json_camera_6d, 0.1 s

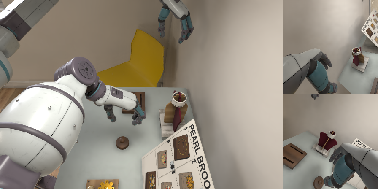R -64 86 663, -2 68 73, 100 0 3, 56, tips 22 20 153, 30 96 155, 6 96 155. L 126 -245 758, -2 68 73, -88 -36 31, 62, tips 21 -16 153, 30 -99 155, 6 -100 155. Camera 710, 2 -68 -73
{"right": {"position": [-0.064, 0.086, 0.663], "rotation": [-0.021, -0.732, 0.681, 1.000, -0.003, 0.027], "gripper": 0.056, "thumb": [0.022, 0.020, 0.153], "index": [0.030, 0.096, 0.155], "middle": [0.006, 0.096, 0.155]}, "left": {"position": [0.126, -0.245, 0.758], "rotation": [-0.473, 0.636, -0.609, -0.881, -0.358, 0.310], "gripper": 0.062, "thumb": [0.021, -0.016, 0.153], "index": [0.030, -0.099, 0.155], "middle": [0.006, -0.100, 0.155]}}

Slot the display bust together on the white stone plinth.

{"right": {"position": [-0.073, 0.103, 0.673], "rotation": [-0.021, -0.731, 0.682, 1.000, -0.001, 0.030], "gripper": 0.056, "thumb": [0.022, 0.020, 0.153], "index": [0.030, 0.096, 0.155], "middle": [0.006, 0.097, 0.155]}, "left": {"position": [0.126, -0.245, 0.759], "rotation": [-0.473, 0.637, -0.608, -0.881, -0.359, 0.310], "gripper": 0.063, "thumb": [0.021, -0.016, 0.153], "index": [0.030, -0.100, 0.155], "middle": [0.006, -0.100, 0.154]}}
